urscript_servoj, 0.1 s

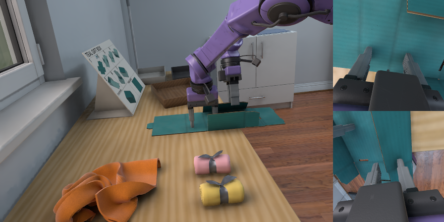R joints 121 16 36 93 -17 -51 27, 502 -67 827, -10 29 -95, 31 -90 -31, 35. L joints 107 10 44 72 -35 -57 -15, 586 52 797, 6 -16 -98, -95 -31 0, 65. Torso joints 686. Base. Camera 364 884 1172, 36 -86 -35, -93 -35 -11
servoj([2.1045, 0.2844, 0.6221, 1.6164, -0.2951, -0.8894, 0.4635]) # right
rq_move(159) # right
servoj([1.8707, 0.1720, 0.7649, 1.2625, -0.6049, -0.9962, -0.2613]) # left
rq_move(79) # left
set_torso([0.686])
set_base([0.000, 0.000, 0.0000])

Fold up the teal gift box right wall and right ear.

servoj([2.0856, 0.2635, 0.6250, 1.6047, -0.2968, -0.8744, 0.4663]) # right
rq_move(160) # right
servoj([1.8572, 0.1689, 0.7605, 1.2564, -0.6110, -0.9825, -0.2620]) # left
